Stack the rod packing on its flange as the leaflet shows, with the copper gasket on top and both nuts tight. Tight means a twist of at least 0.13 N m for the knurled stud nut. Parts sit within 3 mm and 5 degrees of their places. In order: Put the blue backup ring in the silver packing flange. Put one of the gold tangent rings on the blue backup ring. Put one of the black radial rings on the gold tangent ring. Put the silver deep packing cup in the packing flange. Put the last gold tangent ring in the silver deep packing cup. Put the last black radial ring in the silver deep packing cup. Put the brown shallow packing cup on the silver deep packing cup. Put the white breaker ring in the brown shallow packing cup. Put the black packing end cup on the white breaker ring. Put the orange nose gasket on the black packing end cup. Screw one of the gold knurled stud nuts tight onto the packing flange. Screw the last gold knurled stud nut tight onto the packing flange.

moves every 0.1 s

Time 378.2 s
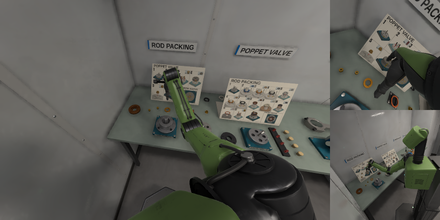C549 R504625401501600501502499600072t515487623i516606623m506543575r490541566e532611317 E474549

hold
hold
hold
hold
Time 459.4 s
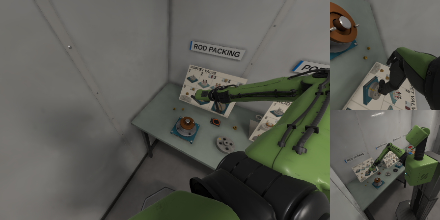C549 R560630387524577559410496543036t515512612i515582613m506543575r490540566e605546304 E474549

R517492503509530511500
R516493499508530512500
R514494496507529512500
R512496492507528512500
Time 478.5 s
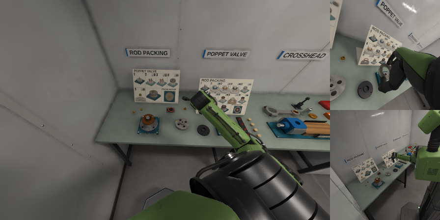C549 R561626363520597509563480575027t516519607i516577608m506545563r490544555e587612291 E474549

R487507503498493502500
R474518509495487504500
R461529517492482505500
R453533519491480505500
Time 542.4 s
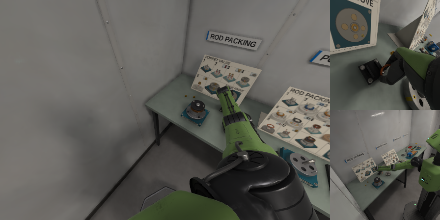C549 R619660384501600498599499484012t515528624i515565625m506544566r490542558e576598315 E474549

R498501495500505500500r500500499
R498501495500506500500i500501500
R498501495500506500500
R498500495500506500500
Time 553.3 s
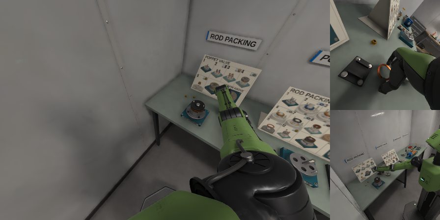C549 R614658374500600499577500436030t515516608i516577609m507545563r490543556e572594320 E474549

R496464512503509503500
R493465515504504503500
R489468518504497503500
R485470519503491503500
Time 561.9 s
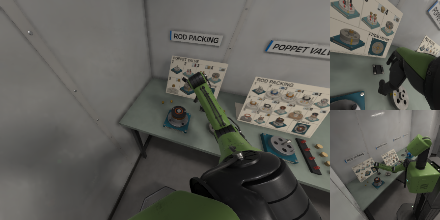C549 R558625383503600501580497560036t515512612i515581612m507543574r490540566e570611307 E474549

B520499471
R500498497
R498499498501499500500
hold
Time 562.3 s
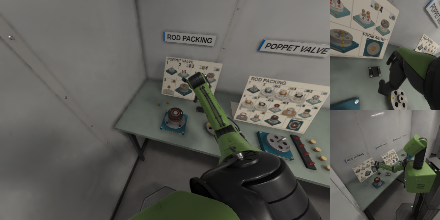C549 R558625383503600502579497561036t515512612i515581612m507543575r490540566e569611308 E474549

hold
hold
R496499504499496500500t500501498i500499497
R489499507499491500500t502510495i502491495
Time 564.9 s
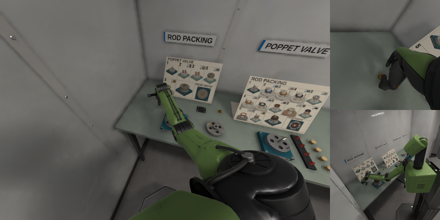C549 R487652405501600501481499598017t517524606i517569608m506543574r490540566e522612313 E474549

R503513498
R502516498
R501516499
R501513499
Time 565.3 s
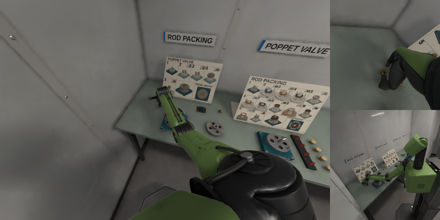C549 R488658404501600501481499598017t517524606i517569608m506543574r490540566e523614312 E474549

R500508500
R499505500
R499503500
R500501500500500500500
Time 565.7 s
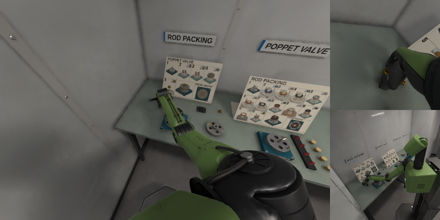C549 R488660404501600501481499598017t517524606i517569608m506543574r490540566e523614312 E474549

R500500500
hold
Rt501504500i501496500
R501500500t501505500i501495500
Ri500495500
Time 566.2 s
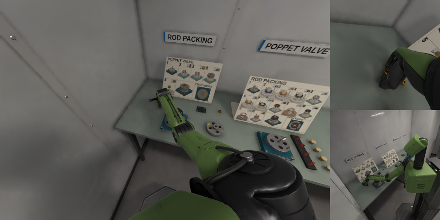C549 R488660404501600501481499598014t517526606i518567608m506543574r490540566e523614312 E474549

Ri500495500
Rt500502500i500495500
Rt500502500i501495500
Rt500503500i501495500
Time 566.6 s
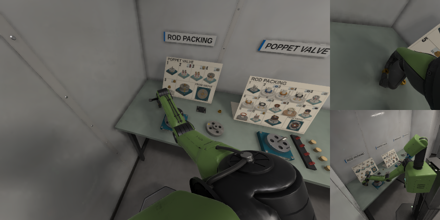C549 R488661404501600501481499598007t518530607i518561608m506543574r490540566e523614312 E474549

Rt500500499i500499499
Rt500502498i500497497m500500498r500500498
Rt501505497i501495496m500500497r500500497
Rt501506498i501494497m500500497r500500497
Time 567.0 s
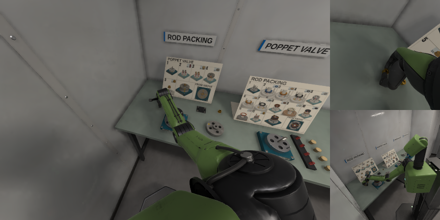C549 R488661404501600501481499598006t518531606i518560608m506543573r490540565e523614312 E474549

R500499500t500506498i501492497m500500497r500500497
Rt500505498i501493497m500500497r500500497
R500497500t499502499i501495498m500500497r500500497
R500493500500501500500m500500497r500500497
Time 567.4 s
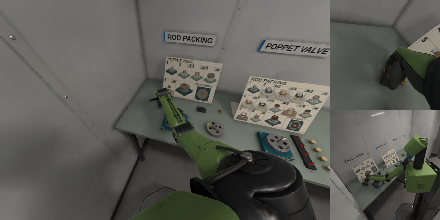C549 R488660404501600501481499598005t518532607i518560608m506544569r490540561e523614312 E474549

R501482500m500500497r500501497
R502469500500502500500
R508457495500504500500
R517452485499506500500
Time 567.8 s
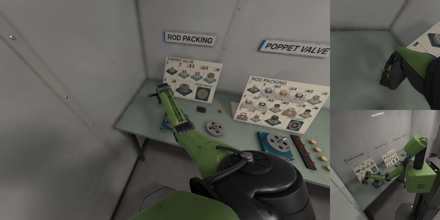C549 R489649404500600501484499599005t518532607i518560608m506544566r490541558e524613313 E474549

R526455473499509500500m500501499r500501500
R532461464499511500500t500503498i501494497r500501499
R534470457499511500500t500504498i501493497m500501498
R532477451499510499500t500505497i501493496r500501499
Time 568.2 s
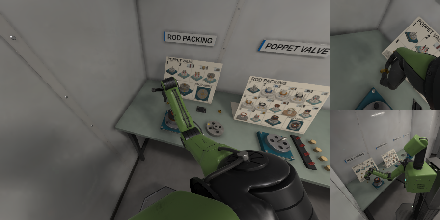C549 R501632391500600501498499600006t518532607i518560608m506545565r490542557e533619308 E474549

R529482450499509499500t500506497i501492496r500501499
R523487454499508499500t500507496i502491495m500500499
R517492464499506500500
R511497475499504500500
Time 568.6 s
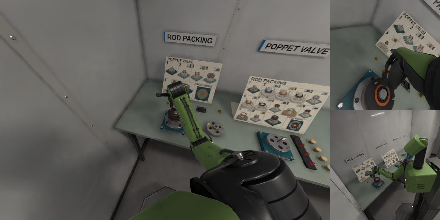C549 R511627373501600501509499600006t518532607i518560608m506545563r490543556e543625301 E474549

R506500486
Rt500505497i501492496
Rt500502498i501494497
Rt500502499i501495498
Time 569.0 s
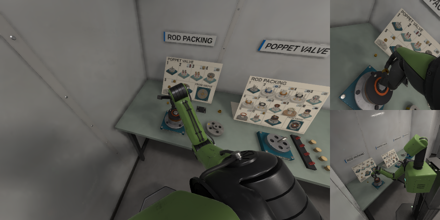C549 R513627369501600501511499599006t518532607i518560608m506545563r490543556e545625299 E474549

R500500500500500500500m500500501r500499501
Rm500500502 B496500495
Ri500495497 B487500484
B479501473
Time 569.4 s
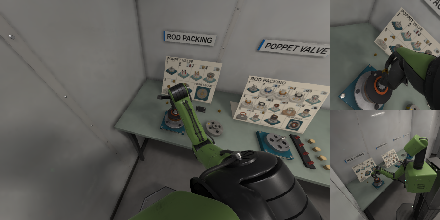C549 R513627369501600501511499599006t518532607i518560609m506545565r490542557e546625298 E474549

R503498497 B479501469
B488501478
R499501501
hold
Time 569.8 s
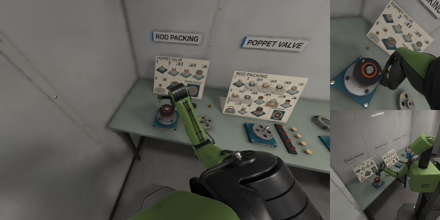C549 R513626370501600502511498599006t518532607i518560608m506545565r490542557e544626300 E474549

hold
hold
hold
hold
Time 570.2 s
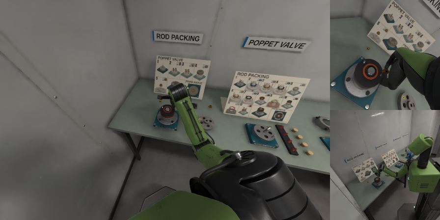C549 R513626369501600501511499599006t518532607i518560608m506545565r490542557e545626299 E474549

hold
R498506501500499500500
R498510501
R498508500500499500500
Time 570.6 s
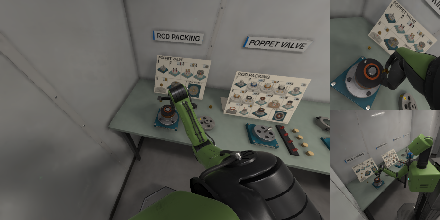C549 R513629369501600501510499600006t518532607i518560608m506545565r490542557e546626297 E474549

hold
hold
R500500500
hold
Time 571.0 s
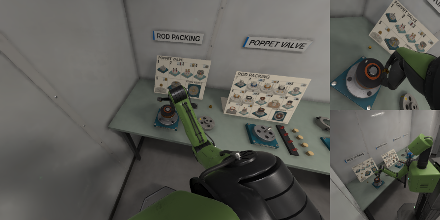C549 R513630369501600501509499600006t518532607i518560608m506545565r490542557e546626297 E474549

hold
hold
R500500500
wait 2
R501500499
R502502498500501500500
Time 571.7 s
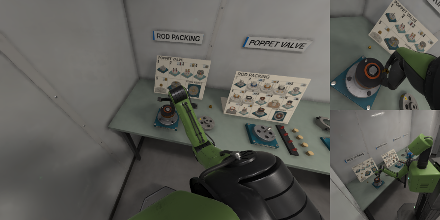C549 R513630369501600501510499600006t518532607i518560608m506545565r490542557e546626297 E474549

R504503497
R503504497500501500500
R502505498
R500506499
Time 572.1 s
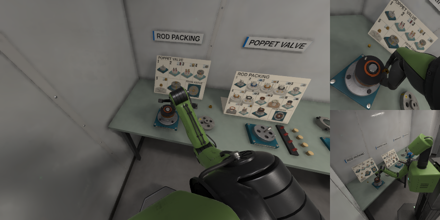C549 R514631368501600501511499599006t518532607i518560608m506545565r490542557e547627295 E474549

R500506500
R500506500t499502498r500500501
Rt499503498i501494498m500500499r500501500
Rt499504498i501493497
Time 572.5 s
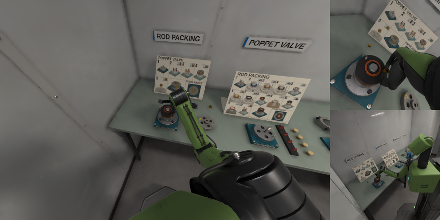C549 R514632369501600501511498599006t518532606i518560608m506545564r490543557e548628295 E474549

R500504501i501492497r500500499
Rt500505497i502492496m500500499r500500499
R500503500t500506497i502491496
R500502500r500500499
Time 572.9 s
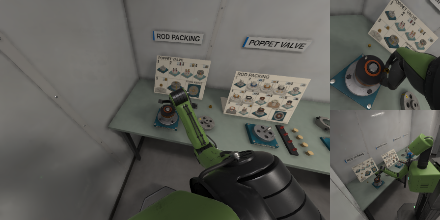C549 R514632369501600501511499599005t518532606i519560608m506545563r490543556e548628295 E474549

R500500501
R500499500m500500499
R500499500
Rt499504498i500493497
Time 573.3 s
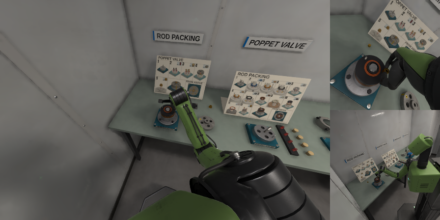C549 R514632368501600501511499599005t518532606i519560608m506545563r490543556e548627295 E474549

R500499500t499501499i500495498
Rm500500501r500500501
Ri501495497m500500502
Rr500499502
hold
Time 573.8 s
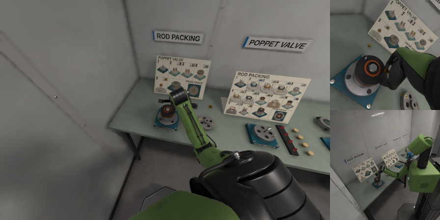C549 R514632368501600501511499599005t518532606i518560608m506545564r490543557e547627295 E474549

R499500500
Rt500502498
Ri501495497r500501499
hold
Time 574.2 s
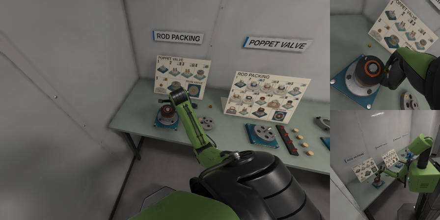C549 R514632368501600501511499599005t518532606i518560608m506545564r490543557e547627295 E474549

Rt500502499
Rm500500499
hold
R499501500
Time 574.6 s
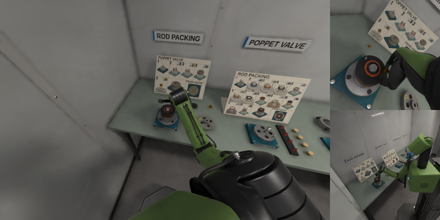C549 R514632368501600501511499599005t518532606i518560608m506545564r490543557e547627295 E474549

R499502501
R499504500
R500505500t499503498i501494497r500500499
R500507501t499504498i501493497
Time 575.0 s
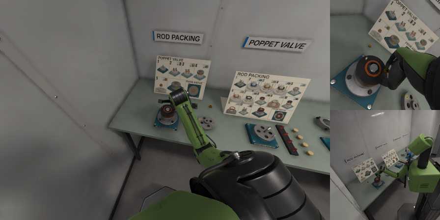C549 R513632369501600501511499599005t518532606i518560607m506545563r490543556e547628295 E474549

R500507501i501492497
R500500501500500500500t500505498m500500499
R500499500t500506497i502491496
hold
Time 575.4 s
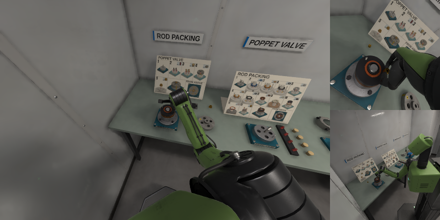C549 R513632369500600501511499599005t518532607i518560608m506545563r490543556e547627295 E474549

hold
hold
hold
R500500500499500500500t500503498i501493496
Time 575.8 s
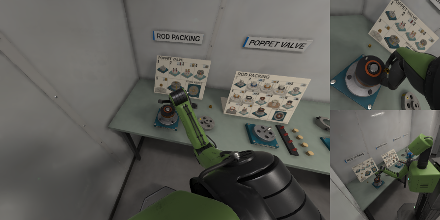C549 R513632369500600501511499599005t518532606i519560608m506545563r490543556e547628295 E474549

R500501500t499501499i500495497
R500502500m500500501r500500501
R500503500m500500502
R501503500t500502499
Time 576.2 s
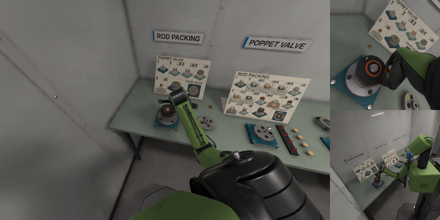C549 R513633369501600501511499599006t517532606i518560608m506545564r490543557e547628295 E474549

R501503500t500503498i501494497
Rt500504498i501493497m500500499
Ri501492497r500500499
R501501500t500505497i501492496
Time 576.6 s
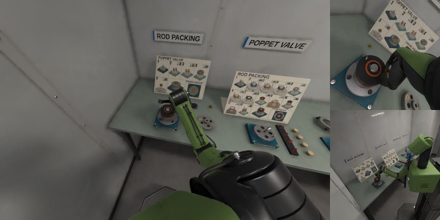C549 R513633369501600501511499599006t518532606i518560608m506545563r490543556e547628295 E474549

Rt500506497i502491496
hold
R500500499
hold
